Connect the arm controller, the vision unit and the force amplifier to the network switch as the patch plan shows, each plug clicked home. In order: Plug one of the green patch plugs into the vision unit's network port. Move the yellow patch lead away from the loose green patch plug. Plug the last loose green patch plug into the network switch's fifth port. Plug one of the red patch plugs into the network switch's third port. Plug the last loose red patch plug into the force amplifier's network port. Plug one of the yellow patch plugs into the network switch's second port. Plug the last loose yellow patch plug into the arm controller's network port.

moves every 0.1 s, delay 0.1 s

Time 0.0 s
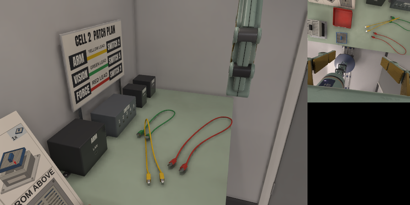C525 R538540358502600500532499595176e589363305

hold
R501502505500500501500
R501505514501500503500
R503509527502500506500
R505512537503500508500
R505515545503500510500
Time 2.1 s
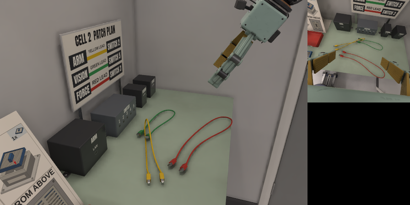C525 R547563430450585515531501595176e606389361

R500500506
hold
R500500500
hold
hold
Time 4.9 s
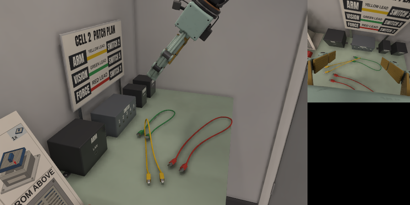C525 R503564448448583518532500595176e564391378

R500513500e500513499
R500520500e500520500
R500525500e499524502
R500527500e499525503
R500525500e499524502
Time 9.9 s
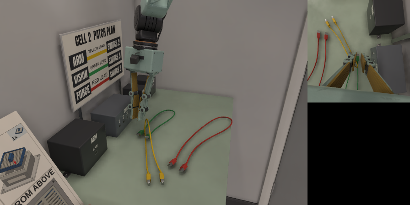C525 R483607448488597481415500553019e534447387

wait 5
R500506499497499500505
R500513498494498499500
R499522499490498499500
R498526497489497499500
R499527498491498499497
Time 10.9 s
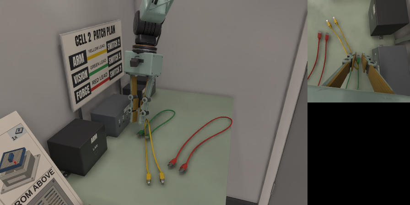C525 R483612448489596474414505551024e532454391

R499524498494499500500
R499519499
R499516500
R501511502500500500500
R504506506
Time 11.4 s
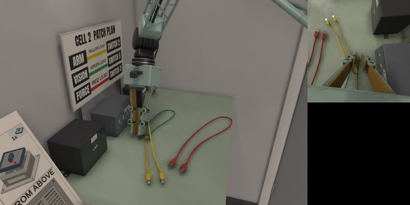C525 R482623447491593464413510548021e530468399

R506502509
R506500510
R505500511
R505501510
R505501508
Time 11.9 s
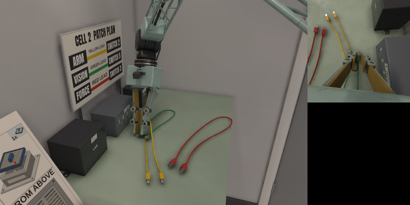C525 R485625451491593464413510548021e531471402

R504500507
R502500505
R501500503
hold
R501500500
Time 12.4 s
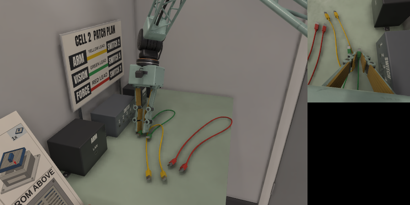C525 R486625455491593464413510548021e533472403

hold
hold
R500500500500500500491
hold
hold
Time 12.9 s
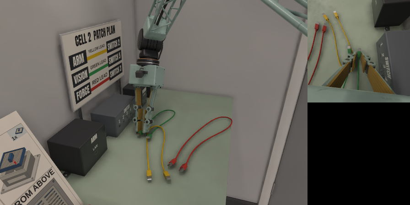C525 R487625455491593464413510548021e533472403

hold
hold
R500500499503500500500
R500501498506500500500
R500501498509499500500
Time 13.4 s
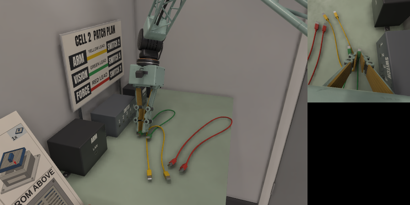C525 R487625455491593464413510548014e533471403

R500502498512499499500
R500502497513499499500
R500502498511500499500
R500505499507500499500
R500507499
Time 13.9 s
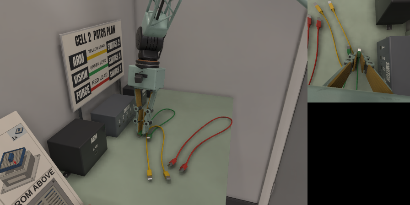C525 R487625453491598484413500549014e532459394

R500502500
R500494500
R500484500500499500500
R500477500
R500479500500500500500
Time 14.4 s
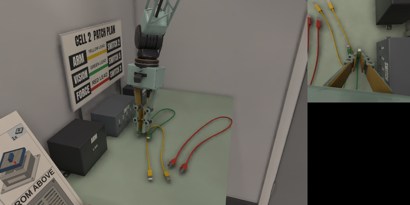C525 R487622453492599487413499548014e532455392

R500486500
R500494500
hold
hold
R502499504500503500493
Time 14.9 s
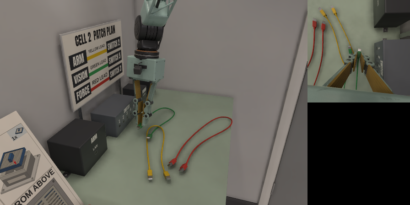C525 R487616453492599487413499548014e533451389

R504499509500506500493
R505499515500511500493
R506499520500514500500
R507498523500516500500
R509498525501518500500
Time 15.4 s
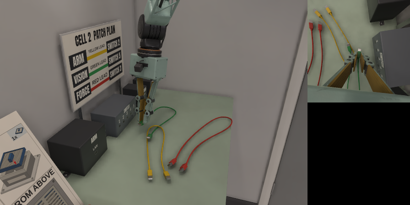C525 R489615459490599488420500561013e535453392

R508498527501519500500
R507497527501518501500
R507497528501518500500
R508497528501519500500
R508497528501519500500
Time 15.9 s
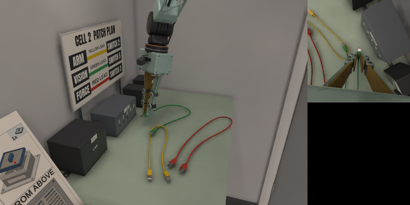C525 R493614473487599491445500583013e540457397

R508497528501518500500
R508497528502518500500
R507497528502519500500
R508497527501519500500
R509497528501518500500
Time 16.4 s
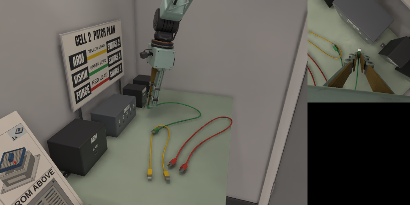C525 R497612487485599496476500597013e545461401

R509498527501518500500
R508498526502519500500
R508497526502519500500
R508498526502518500500
R506501526501517500500
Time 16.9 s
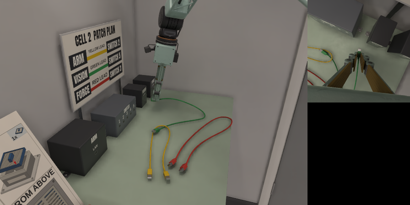C525 R501611500485599501507500600013e548466405

R503505524501515500500
R497511518501510500500
R491516512502505500500
R490516506502502500500
R493510503
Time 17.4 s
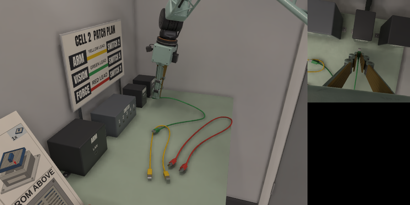C525 R502615512486599504532501595013e548474410

R497504501
hold
hold
hold
hold
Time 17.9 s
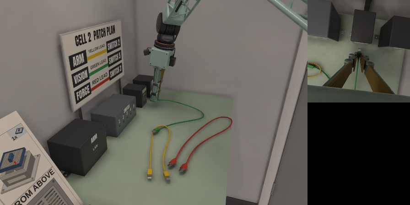C525 R500617513485599506533499595013e546476411

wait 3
R495499501
R490499503
R488499503
R490500503
R491499503
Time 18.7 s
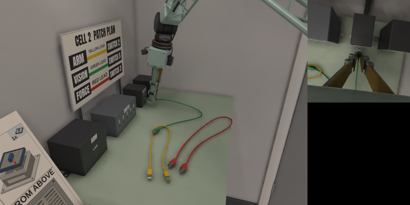C525 R497617514486599505533499595013e544478411

R491500503
R490502502
R490502503
R489502503
R488502504
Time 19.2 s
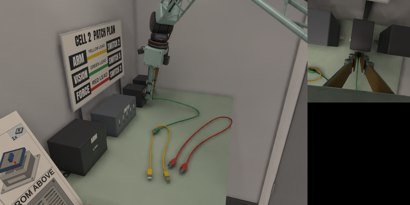C525 R493617515486599505533499595013e542481411

R490502503
hold
hold
R497502501
R500502499
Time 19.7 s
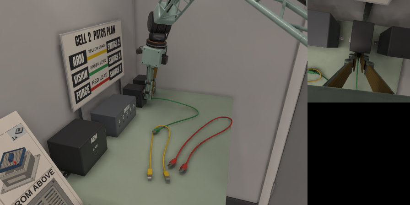C525 R492617515487599505532500595013e541482412

R501502499
hold
hold
R498501499499499501515
R498501499500500501505
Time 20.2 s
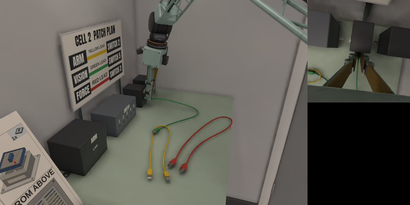C525 R492617515486599506533499595013e542481411

R499501499
hold
hold
hold
R501496499
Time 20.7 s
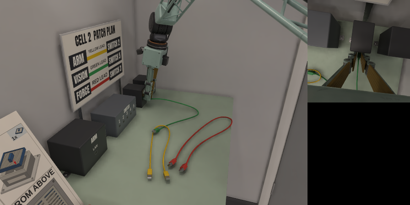C525 R492617515485599506533499594018e542480411

R503488499
R505481495500497500500
R508479489500493500500
R508484481499488500500
R507492475499485499500
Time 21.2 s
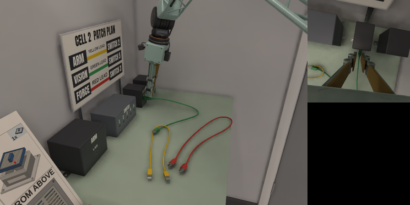C525 R494611513485599506528499596018e544474409

R506499472499483499500
R506501471499481499500
R507499473499481499500
R506500474498482499500
R505499474498482499500
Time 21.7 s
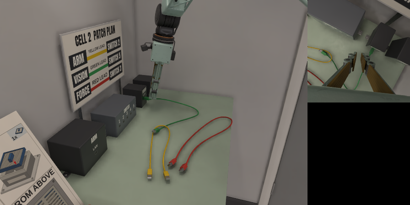C525 R498609499485599502497498600018e546463403

R505499474498482500500
R505500473499482500500
R507499473499482499500
R507499472499481499500
R507499473498481499500
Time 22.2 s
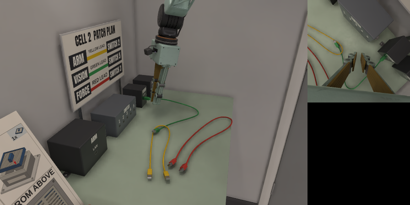C525 R501609487485599498468498595018e547456399

R507499473498482499500
R507499473498482499500
R507499472499482499500
R507498473499482499500
R507499473499482499500
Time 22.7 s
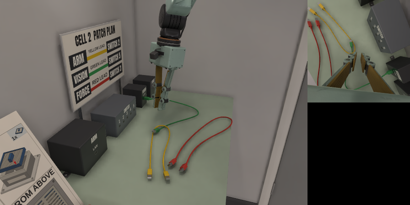C525 R505608471488599492436498577018e547449394

R507500473499482499500
R507500472499482499500
R507500472499482499500
R506499474498483499500
R505498477498484499500
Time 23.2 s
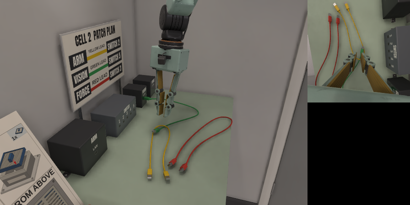C525 R508608456492599490414498552018e547442388

R504499481499486499500
R504500485499489499500
R503500489499493499500
R502501493499495499500
R501500496
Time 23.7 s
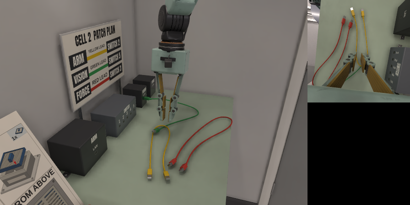C525 R510608447495599488405499531018e546438384

hold
R500500500
hold
hold
hold
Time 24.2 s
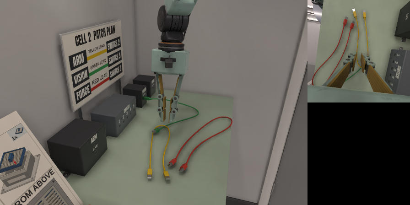C525 R511608446496599487404500529018e546438384

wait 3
R500505501502498500500
R501511502504496500500
R503519504506494499500
R505524506507492498500
R505526505508492498500
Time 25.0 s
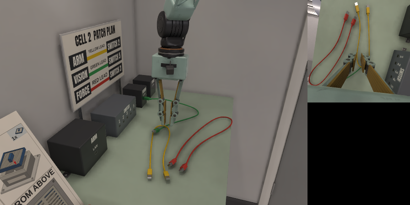C525 R511612447497600491403499524018e544439384

R505525505508493499500
R504521503506495499500
R503518502504498499500
R501513500
R500508500
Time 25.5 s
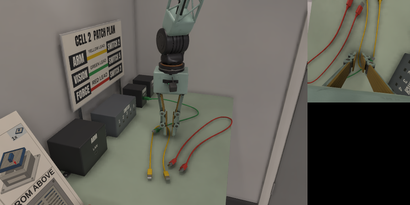C525 R513625449499600501401499513018e541444387

R500504500
hold
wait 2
R500500500500500500482
hold
hold
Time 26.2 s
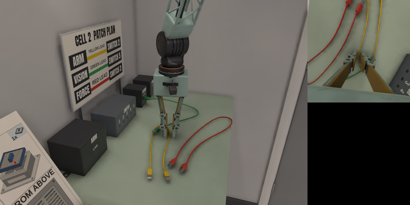C525 R513626449500600502401499513018e541445387

hold
hold
hold
R497496500
R493489500
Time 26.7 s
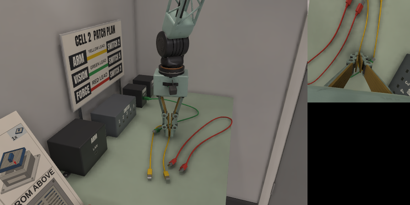C525 R513626449500600502401499513003e541445387

R487482497
R483478491500499500500
R481482481
R482491470
R482500464499499500500
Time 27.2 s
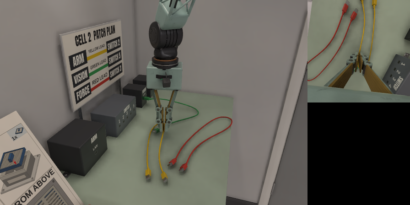C525 R507618445500600502401499513003e538439381

R484503462
R487509471499499500500
R493517484
R497520494
R500516499
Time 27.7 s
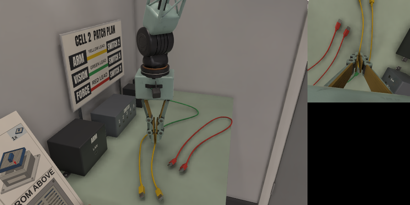C525 R499621429500600503401500511003e531437375

R500508500
hold
hold
hold
hold
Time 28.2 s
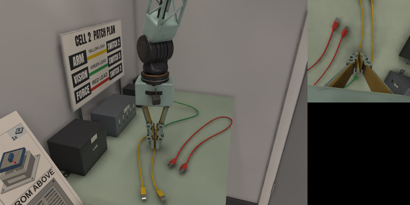C525 R499626429500600502401499511003e530440377

R500500500500500500536
hold
hold
hold
hold
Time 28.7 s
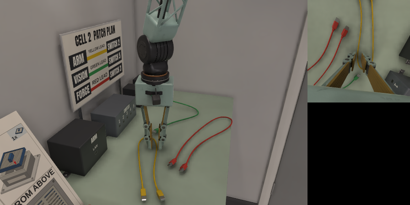C525 R499626429500600502401499511029e530440377

hold
R500499500
R500491500
R499482502499501500500
R499477507498505501500
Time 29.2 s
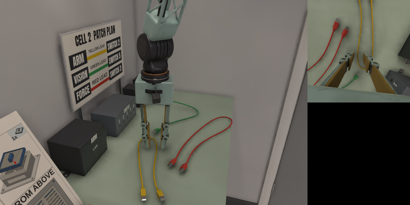C525 R499623429500600502401499511040e530439376

R500478515496509502500
R500482521493513502500
R500486524492516503500
R500489526492517503500
R500489526492517504500
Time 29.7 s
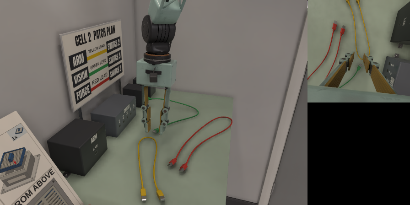C525 R499613438496600493405498533040e536437378

R500490525493516504500
R500491522494514503500
R499493518495512503500
R499494514496509502500
R500496510497506502500
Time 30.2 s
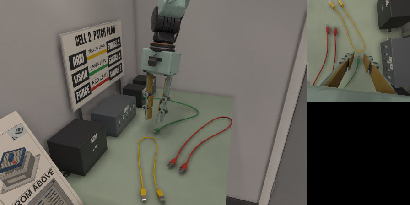C525 R499608449488598484417499556040e542443387

R500497506499504501500
R500500503500502501500
hold
R500500500
hold
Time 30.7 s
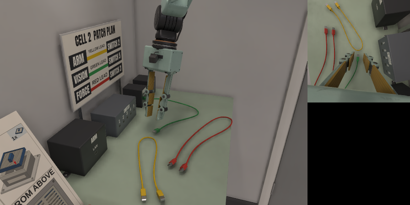C525 R499607452486597482420499560040e544444389

hold
hold
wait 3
R503504504499499502479
R507510508497498505500
R511516512496497509500
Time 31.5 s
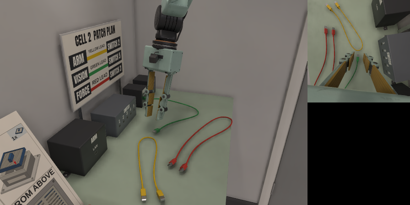C525 R499607452485597482419499559040e545445389

R512518513496496511500
R509520511497497509500
R505521507498499506500
R502520502
R500516501
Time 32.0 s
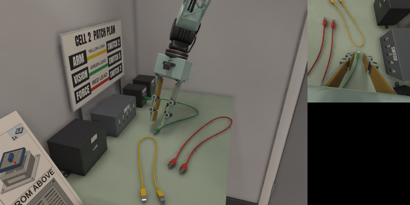C525 R504616457474593475417492555036e552456401

R499513500
R500511500
R500508500
R500507500
R500505500
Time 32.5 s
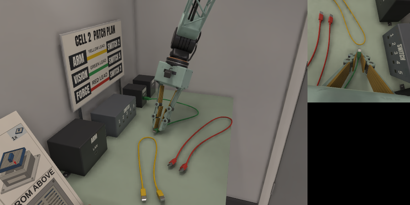C525 R504624458473593475417491555019e551460403

hold
hold
R500490500
R500480499500500499500
R497471494501500496500
